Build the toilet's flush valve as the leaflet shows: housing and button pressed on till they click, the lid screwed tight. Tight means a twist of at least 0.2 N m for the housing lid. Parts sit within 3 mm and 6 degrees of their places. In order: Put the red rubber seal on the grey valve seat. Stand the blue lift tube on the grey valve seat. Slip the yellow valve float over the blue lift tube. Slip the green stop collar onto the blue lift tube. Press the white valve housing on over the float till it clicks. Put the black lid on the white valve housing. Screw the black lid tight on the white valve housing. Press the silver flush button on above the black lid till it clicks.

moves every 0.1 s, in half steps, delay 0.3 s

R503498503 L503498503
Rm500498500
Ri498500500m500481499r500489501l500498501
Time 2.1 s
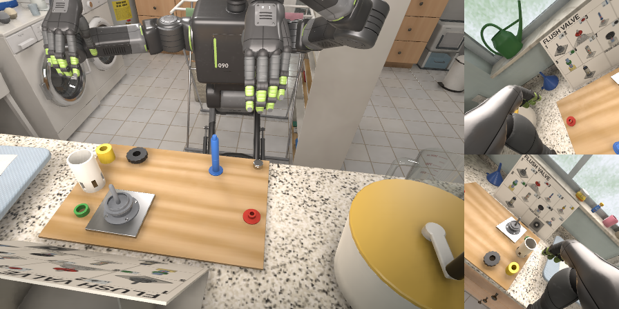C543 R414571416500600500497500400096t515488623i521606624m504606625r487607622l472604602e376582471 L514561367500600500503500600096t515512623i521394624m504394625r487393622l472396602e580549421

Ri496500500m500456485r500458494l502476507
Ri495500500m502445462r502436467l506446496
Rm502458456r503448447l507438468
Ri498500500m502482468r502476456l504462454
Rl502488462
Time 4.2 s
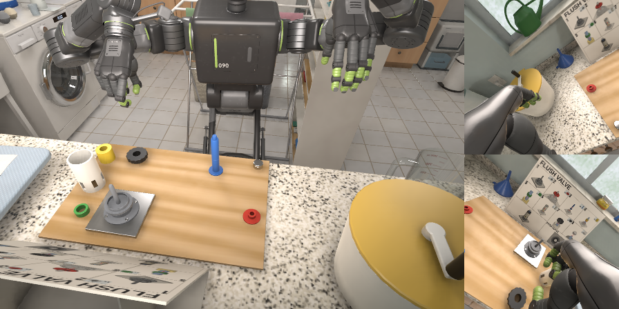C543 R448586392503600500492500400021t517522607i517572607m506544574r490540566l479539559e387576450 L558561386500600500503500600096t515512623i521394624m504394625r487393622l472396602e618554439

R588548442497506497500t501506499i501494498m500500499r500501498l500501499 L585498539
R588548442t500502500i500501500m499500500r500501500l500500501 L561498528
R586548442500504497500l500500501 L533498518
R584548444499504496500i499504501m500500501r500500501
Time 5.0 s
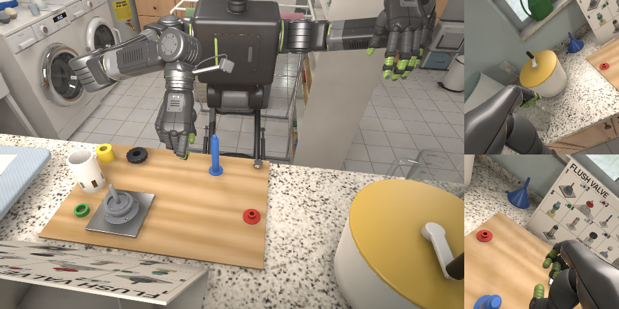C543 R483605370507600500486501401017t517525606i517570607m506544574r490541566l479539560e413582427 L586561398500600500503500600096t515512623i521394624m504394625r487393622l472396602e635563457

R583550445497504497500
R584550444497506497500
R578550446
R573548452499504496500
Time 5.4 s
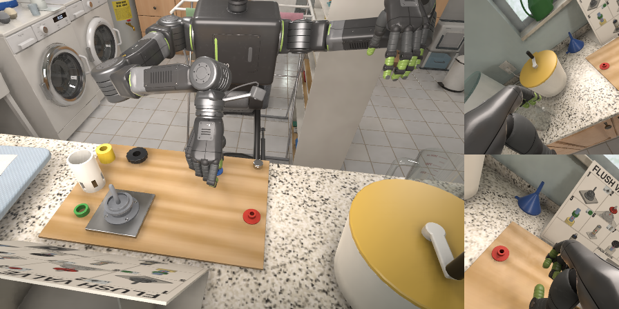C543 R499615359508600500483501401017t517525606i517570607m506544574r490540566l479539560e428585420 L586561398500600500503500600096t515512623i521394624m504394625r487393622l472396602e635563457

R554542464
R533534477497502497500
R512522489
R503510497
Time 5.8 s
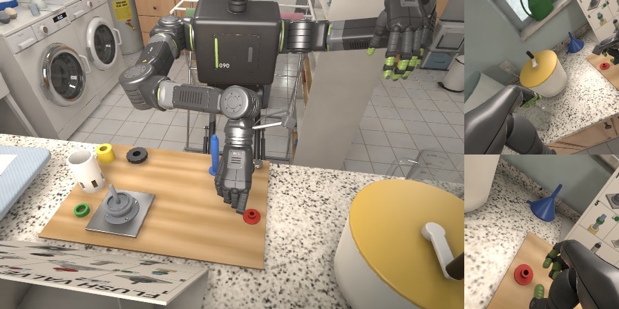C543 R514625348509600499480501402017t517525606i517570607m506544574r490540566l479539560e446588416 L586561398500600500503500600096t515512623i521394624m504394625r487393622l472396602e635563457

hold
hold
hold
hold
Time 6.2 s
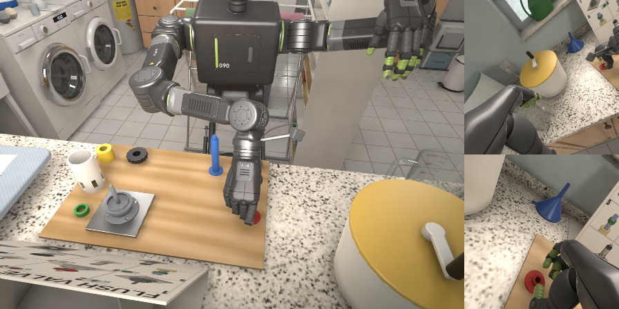C543 R518629346510599498480500402017t517525606i517570607m506544574r490540566l479539560e452590416 L586561398500600500503500600096t515512623i521394624m504394625r487393622l472396602e635563457

R497496503 L497498503
R496494504 L496496504
hold
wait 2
R497510503e504514502
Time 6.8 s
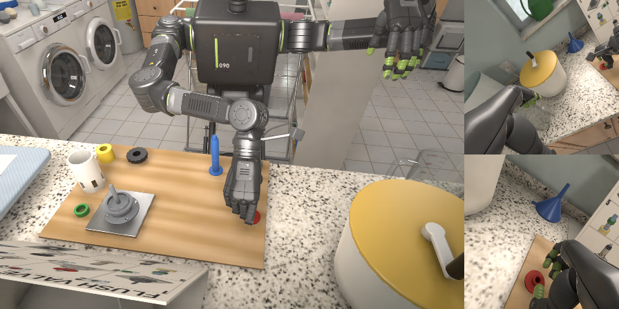C543 R517629346510599498480500402017t517525606i517570607m506544574r490540566l479539560e452590416 L586561398500600500503500600096t515512623i521394624m504394625r487393622l472396602e635563457

R498524504
R500530506
R498524504
R497512503
hold
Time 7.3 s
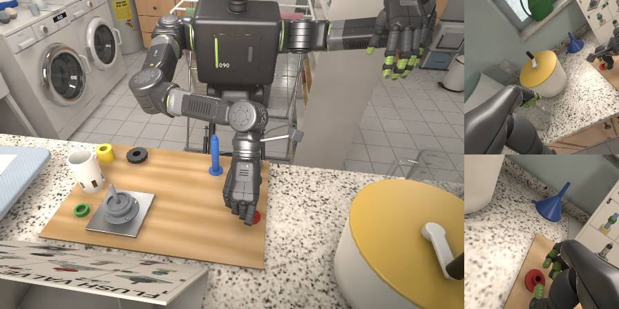C543 R517631346510599498480500402017t517525606i517570607m506544574r490540566l479539560e451592417 L586561398500600500503500600096t515512623i521394624m504394625r487393622l472396602e635563457

hold
Rt501502500i500498500
Rt501505500i501495500
R499498501
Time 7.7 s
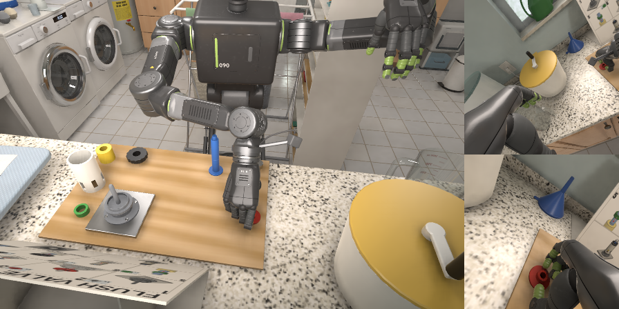C543 R517634347510599498480500402017t517525606i517570607m506544574r490540566l479539560e451594417 L586561398500600500503500600096t515512623i521394624m504394625r487393622l472396602e635563457

Ri500495500
Ri500495500
Rt500501500i500495500
Rt500502500i501495500
Rt500503500i500499500
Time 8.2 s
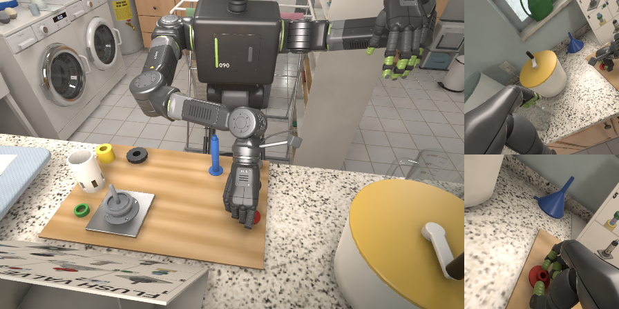C543 R517634347510599498480500402010t518529606i518565607m506544574r490540566l479539560e451594417 L586561398500600500503500600096t515512623i521394624m504394625r487393622l472396602e635563457

Rt500501499i500499499m500500499l500500499
Rt500503498i500496498m500500497r500500497l500500498
Rt500504498i501494497l501500497
Rt501504498m500500497r500500497 L497496503
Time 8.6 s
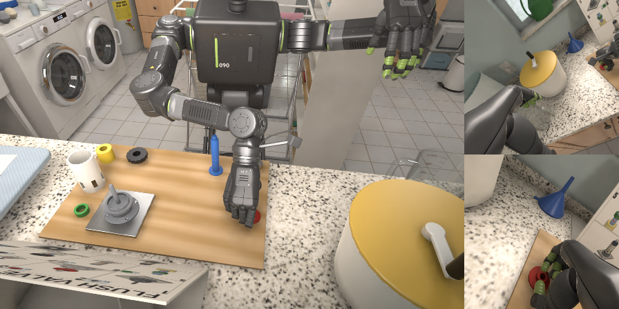C543 R517634347510599498480500402007t517531606i518561608m506544574r490540566l479539560e451594417 L586561398500600500503500600096t515512623i521394624m504394625r487393622l472396602e635563457

Rt501505498i502493497m500500497r500500497l501501497
Ri501493497m500500497r500500497
Rm500500497r500500497l500500498
Rm500500497r500500497l500500498
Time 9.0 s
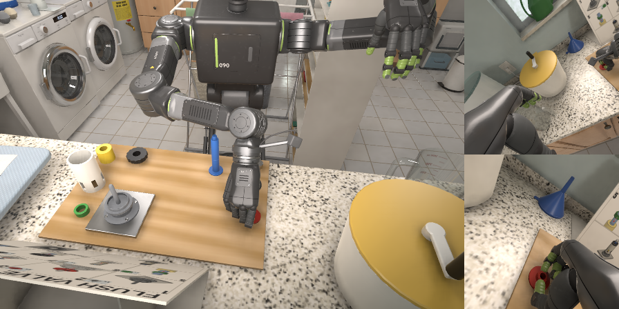C543 R517634347510599498480500402006t518532606i518561608m506544571r490540563l479539557e451594417 L586561398500600500503500600096t515512623i521394624m504394625r487393622l472396602e635563457

R497490503
R494474503m500500497r500501497l500501498
R477460502
R452452504m500500497l500501498
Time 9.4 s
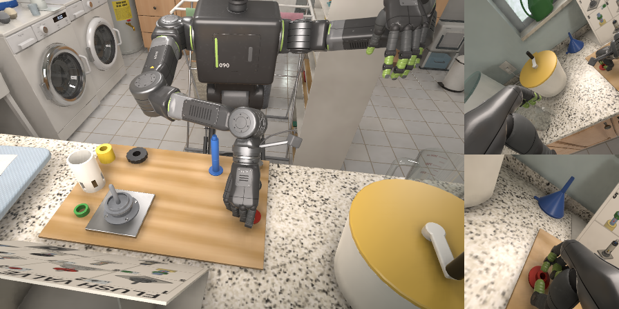C543 R517634347510599498480500402005t518532606i518561608m507544568r490540560l479539554e451594417 L586561398500600500503500600096t515512623i521394624m504394625r487393622l472396602e635563457

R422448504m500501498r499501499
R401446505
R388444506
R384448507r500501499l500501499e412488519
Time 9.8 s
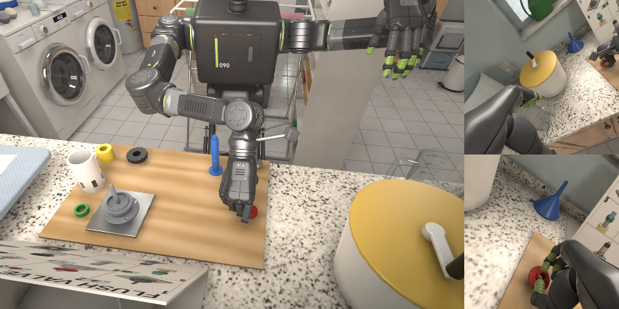C543 R515630347510599498480500402005t518532606i518561608m507544565r490541557l479540552e448591417 L586561398500600500503500600096t515512623i521394624m504394625r487393622l472396602e635563457

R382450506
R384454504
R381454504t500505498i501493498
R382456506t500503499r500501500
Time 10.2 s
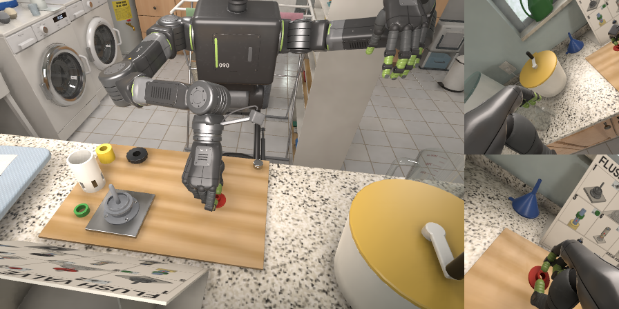C543 R494619347510599497480500402006t518532606i518561608m507545563r490542557l478541551e431587419 L585561398500600500503500600096t515512623i521394624m504394625r487393622l472396602e635563457

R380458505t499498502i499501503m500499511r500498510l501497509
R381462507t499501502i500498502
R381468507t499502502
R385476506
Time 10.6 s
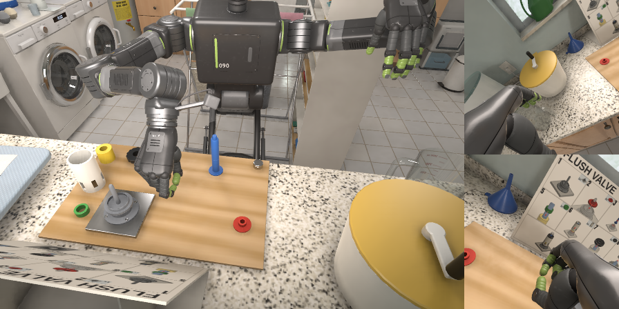C543 R474611348510599498480500402000t518537604i519554605m507545563r490543556l478542551e415585425 L586561398500600500503500600096t515512623i521394624m504394625r487393622l472396602e635563457

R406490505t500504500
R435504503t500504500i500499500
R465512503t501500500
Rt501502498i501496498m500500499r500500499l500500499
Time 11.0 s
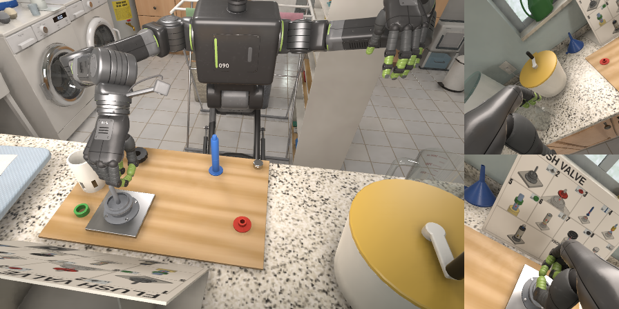C543 R452605349510599498480500402000t517538606i519552608m507543574r490541566l479539559e403583433 L586561398500600500503500600096t515512623i521394624m504394625r487393622l472396602e635563457

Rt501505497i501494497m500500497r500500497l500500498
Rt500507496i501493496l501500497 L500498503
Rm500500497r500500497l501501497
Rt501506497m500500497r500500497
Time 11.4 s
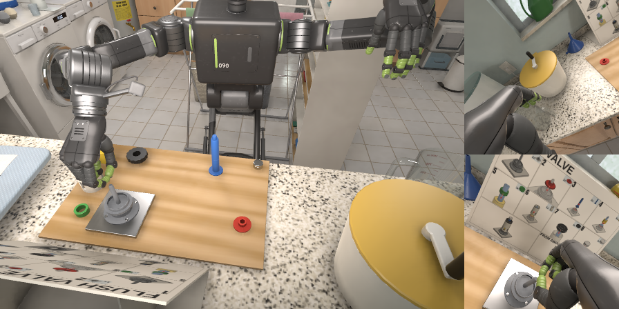C543 R440606349510599498480500402000t518540607i519552608m507544574r490541566l479539559e398584437 L585561398500600500503500600096t515512623i521394624m504394625r487393622l472396602e635563457

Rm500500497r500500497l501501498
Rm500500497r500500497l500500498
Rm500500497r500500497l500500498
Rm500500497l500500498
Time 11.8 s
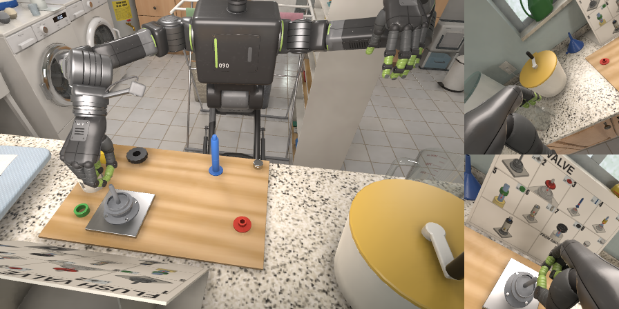C543 R440606349510599498480500402000t517540606i519550607m507544570r490541562l479539556e399584437 L585561398500600500503500600096t515512623i521394624m504394625r487393622l472396602e635563457

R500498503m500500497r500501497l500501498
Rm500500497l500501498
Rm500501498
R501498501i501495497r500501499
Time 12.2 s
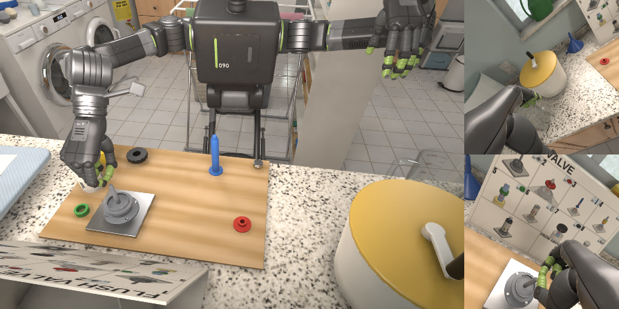C543 R440606349510599498480500402000t517540606i519550607m507544566r490541559l479540553e399584437 L585561398500600500503500600096t515512623i521394624m504394625r487393622l472396602e635563457

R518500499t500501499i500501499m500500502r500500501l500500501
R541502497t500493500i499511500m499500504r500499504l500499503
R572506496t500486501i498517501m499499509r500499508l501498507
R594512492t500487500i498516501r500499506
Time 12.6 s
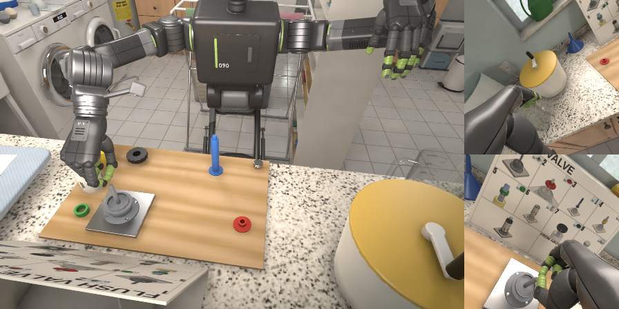C543 R441606349510599498480500402000t517540606i519550607m507545563r490542557l478541551e399584437 L585561398500600500503500600096t515512623i521394624m504394625r487393622l472396602e635563457

R611520490t500490501r500500504
R615524489m500500503r500500502l500500502
R616528490t500498500r500500502
R616530490e584516458
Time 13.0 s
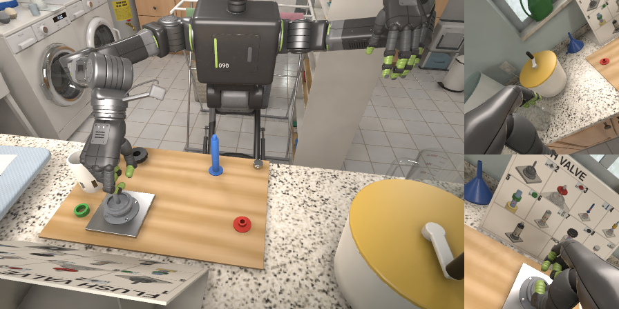C543 R452607348510599498480500402011t517529606i518566608m506543571r490540563l479539557e405584432 L585561398500600500503500600096t515512623i521394624m504394625r487393622l472396602e635563457

R616534490
R616534490
R614538490
R612540491
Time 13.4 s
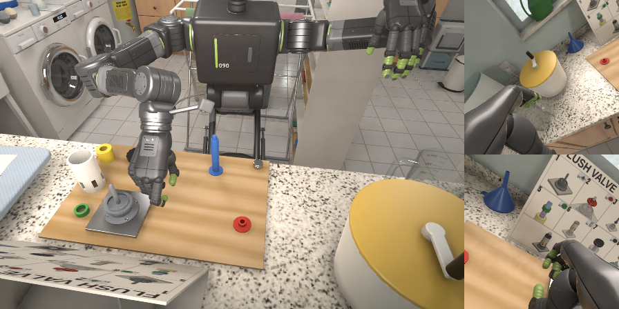C543 R475613345510599498480500402017t517525606i517569608m506543574r490540566l479539559e419585424 L586561398500600500503500600096t515512623i521394624m504394625r487393622l472396602e635563457

R602542492
R591540492
R568536494
R541528497
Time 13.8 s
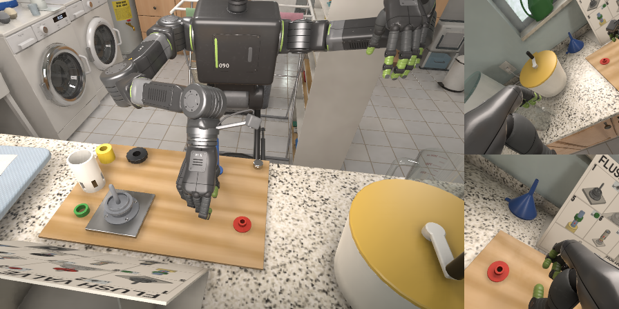C543 R497621343510599498480500402017t517525606i517569608m506543574r490540566l479539559e436588418 L586561398500600500503500600096t515512623i521394624m504394625r487393622l472396602e635563457

R517516501
hold
hold
hold
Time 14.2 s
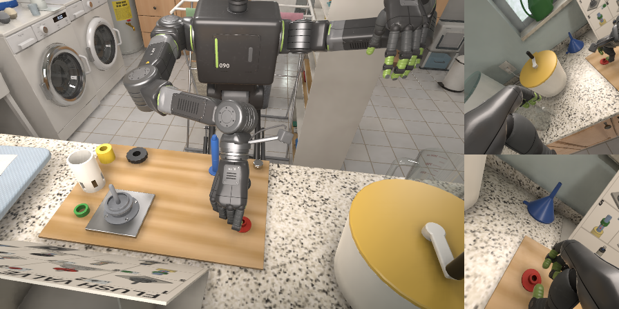C543 R511628342510600498480500402017t517525606i517569608m506543574r490540566l479539559e449590416 L586561398500600500503500600096t515512623i521394624m504394625r487393622l472396602e635563457

hold
hold
hold
R496496501
hold
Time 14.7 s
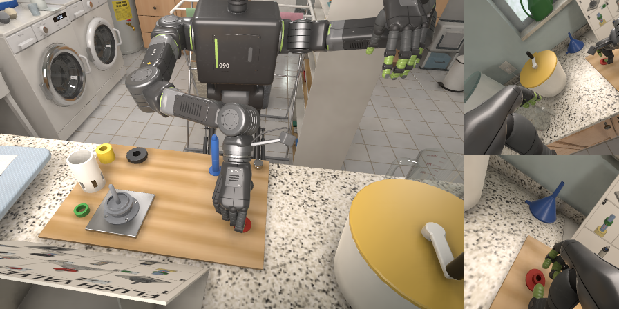C543 R512629342510599498480500402017t517525606i517569608m506543574r490540566l479539559e450590416 L586561398500600500503500600096t515512623i521394624m504394625r487393622l472396602e635563457

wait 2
R499510501
R497524500
R496530501
R496524501
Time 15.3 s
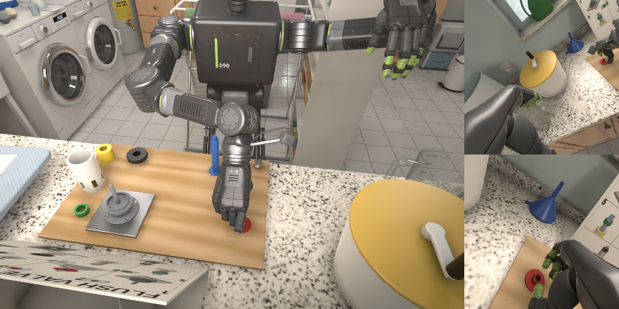C543 R512629341510599498480500402017t517525606i517569608m506543574r490540566l479539559e449590416 L586561398500600500503500600096t515512623i521394624m504394625r487393622l472396602e635563457

R497514503
hold
hold
Rt500503500i500497500
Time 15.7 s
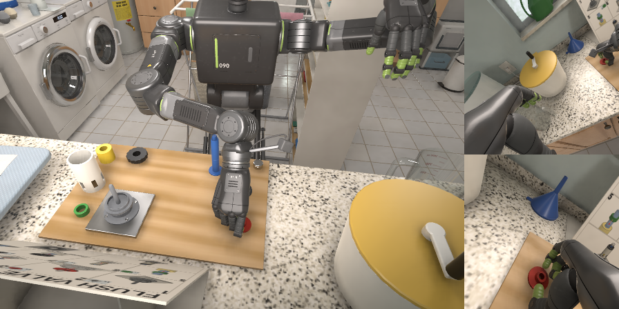C543 R512633341510599498480500402017t517525606i517569608m506543574r490540566l479539559e449592417 L586561398500600500503500600096t515512623i521394624m504394625r487393622l472396602e635563457

Rt500505500i500495500
Ri501495500
Ri501495500
Ri501495500
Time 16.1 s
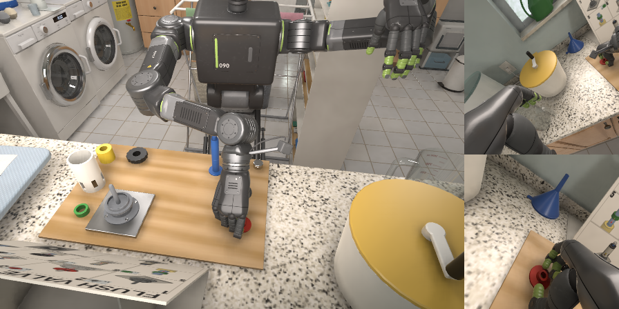C543 R512634341510599498480500402016t517525606i517569608m506543574r490540566l479539559e449593417 L586561398500600500503500600096t515512623i521394624m504394625r487393622l472396602e635563457

Rt500501500i500495500
Rt500502500i500494499
Rt500501500i500499499
Rt500502499i500498498r500500499
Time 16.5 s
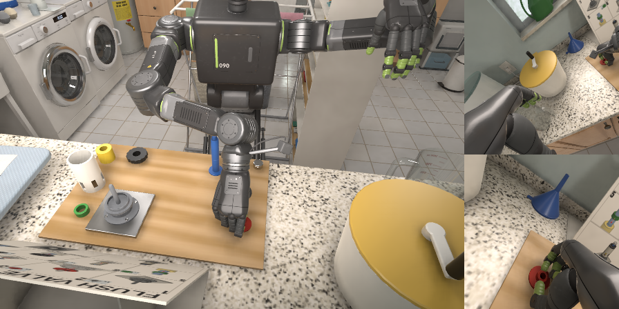C543 R512634341510599498480500402008t517530606i518562608m506543574r490540566l479539559e449593417 L586561398500600500503500600096t515512623i521394624m504394625r487393622l472396602e635563457

Rt501504498i501496497m500500497r500500497l500500498
Rt500505498i501494497l501500497
Rm500500497r500500497
Rt500505498i501492497m500500497r500500497l501501497
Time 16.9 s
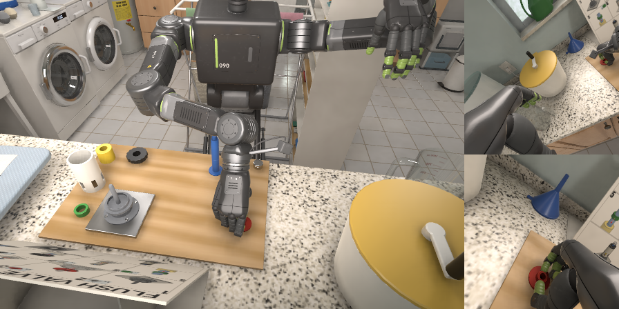C543 R512634341510599498480500402006t517531606i518561608m506543574r490540565l479539559e449593417 L586561398500600500503500600096t515512623i521394624m504394625r487393622l472396602e635563457

Rm500500497
Rm500500497r500500497l500500498
Rm500500497r500500497l500500498
R499496501
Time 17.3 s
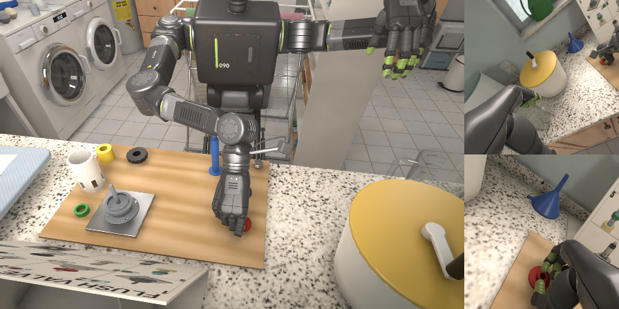C543 R512634341510599498480500402005t518532606i518560608m506544570r491540561l479539556e449593417 L586561398500600500503500600096t515512623i521394624m504394625r487393622l472396602e635563457

R499490501m500500497r499501498l500501498
R499484501
R497478503
R497476503m500501498r500501498l500501499
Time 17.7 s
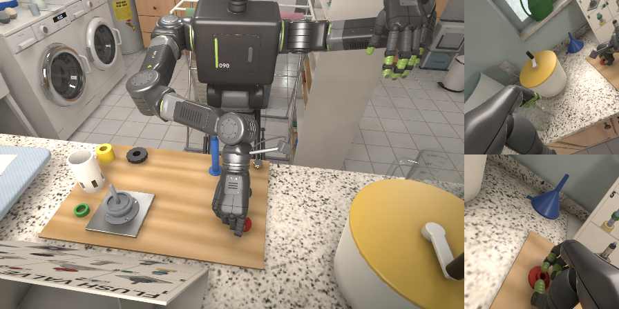C543 R512634341510599498480500402005t518532607i518560608m506544566r491540558l479540553e449593417 L586561398500600500503500600096t515512623i521394624m504394625r487393622l472396602e635563457

R497472503
R499476501
Rt500505497r500502499l500501499
hold
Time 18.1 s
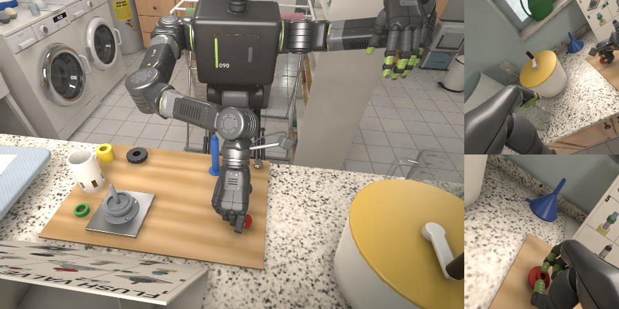C543 R512631341510599498480500402006t518532607i518560608m506544564r490541557l478541552e449591416 L586561398500600500503500600096t515512623i521394624m504394625r487393622l472396602e635563457

hold
R477494505e484508501
R456490508
R425482510
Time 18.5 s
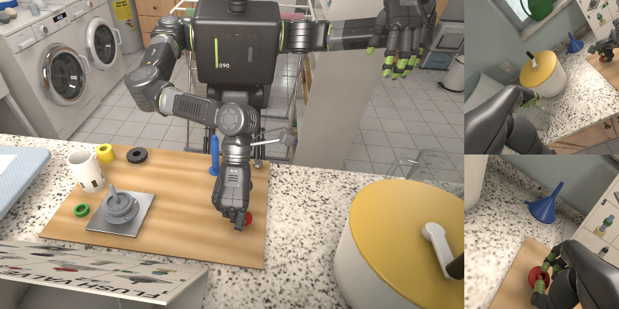C543 R512628341510599498480500402006t518532606i518560608m506545563r490543556l478542551e449590416 L586561398500600500503500600096t515512623i521394624m504394625r487393622l472396602e635563457

R405472512
R389460513
R385454514
R386450516
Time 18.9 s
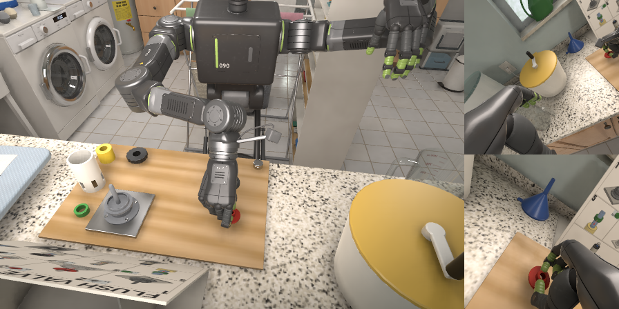C543 R502627342510599498480500402006t518532606i518560608m506545563r490543556l478542551e443591417 L586561398500600500503500600096t515512623i521394624m504394625r487393622l472396602e635563457

R386452516
R386450516
R385448514e429488536
R385448514
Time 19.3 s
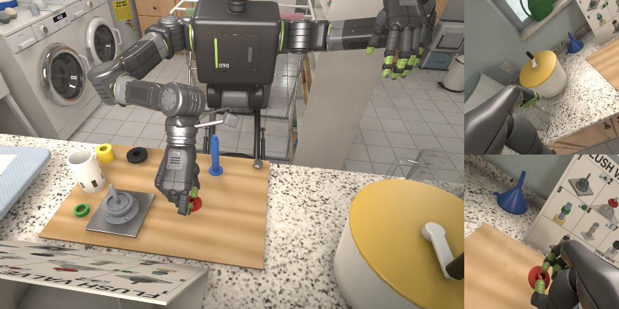C543 R481618345510599498480500402006t518532606i518560608m506545563r490543556l478542551e424588421 L586561398500600500503500600096t515512623i521394624m504394625r487393622l472396602e635563457

R385452514
R389460513
R399470512
R425486510
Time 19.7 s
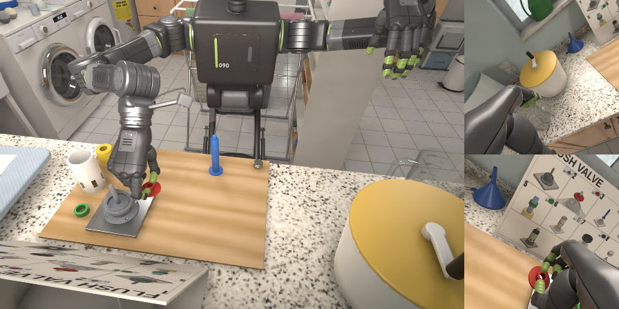C543 R459609347510599498480500402006t518532606i518560608m506545563r490543556l478542551e410585428 L586561398500600500503500600096t515512623i521394624m504394625r487393622l472396602e635563457

R453502508
R479508503
R491504503
hold
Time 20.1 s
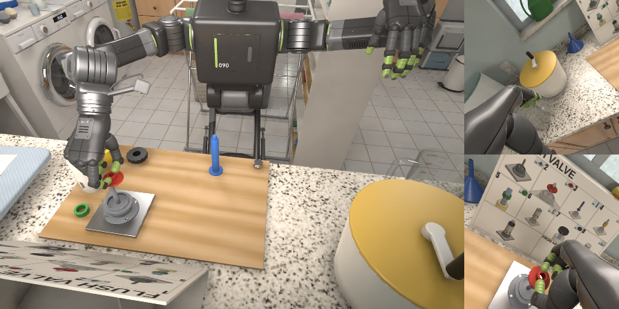C543 R442605349510599498480500402006t518532606i518560608m506545563r490543556l478542551e400583435 L585561398500600500503500600096t515512623i521394624m504394625r487393622l472396602e635563457

hold
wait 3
R501498501
hold
hold
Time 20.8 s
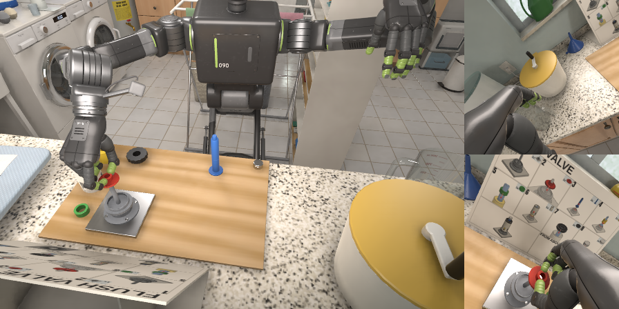C543 R440606349510599498480500402006t518532606i518560608m506545563r490543556l478542551e398584437 L585561398500600500503500600096t515512623i521394624m504394625r487393622l472396602e635563457

hold
R500508500
R500518500
R500524500
R499522501
R499526501
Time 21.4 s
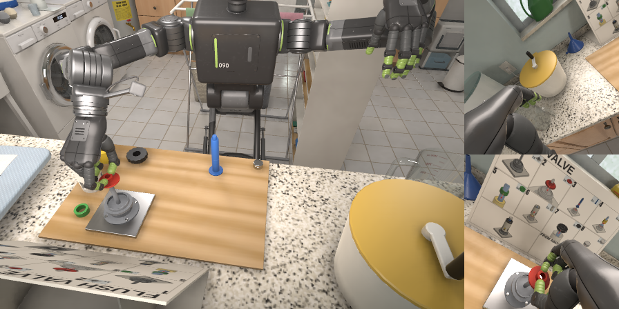C543 R441606349510599498480500402006t518532606i518560608m506545563r490543556l478542551e399584437 L585561398500600500503500600096t515512623i521394624m504394625r487393622l472396602e635563457

R499538501
R500554503
R500562503t499504498i501494497
R500554503t500501499i501498499
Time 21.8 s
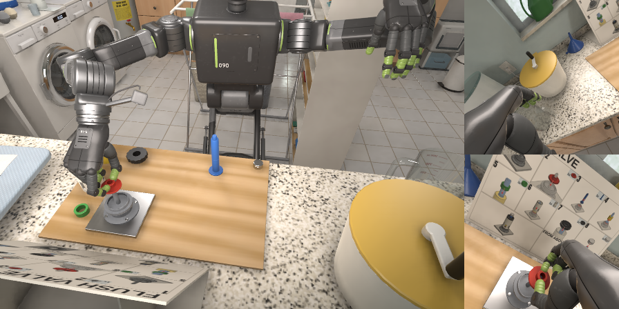C543 R441610349510599498480500402006t518532606i518561608m506545563r490543556l478542551e398586437 L585561398500600500503500600096t515512623i521394624m504394625r487393622l472396602e635563457

R500538503t500499500i500501500
R500518503t501498500i500501500
Rt500497501i499502500
Rt500497501i499502500
